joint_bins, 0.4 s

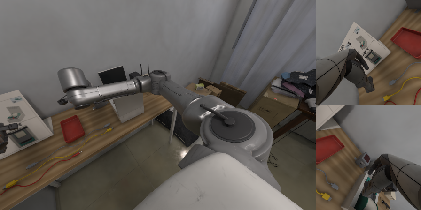R joints 69 36 -62 108 38 -104 68, 682 -103 1054, 0 -30 -95, 100 0 0, 14, tips 16 30 122, 18 72 124, 7 47 80, -11 43 71. L joints 58 56 -57 113 37 -92 57, 685 276 1034, 0 32 -95, -100 0 0, 13, tips 16 -30 122, 18 -72 124, 7 -47 80, -11 -44 71. Torso joints 760. Base. Head -42 44. Camera 118 -54 1463, 53 -48 -70, -67 -74 0

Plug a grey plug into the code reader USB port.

121 109 107 118 109 125 138 34 128 128 128 128 128 128 128 128 128 128 128 128 118 127 119 126 111 132 128 33 128 128 128 128 128 128 128 128 128 128 128 128 128 128 128 128 128 128
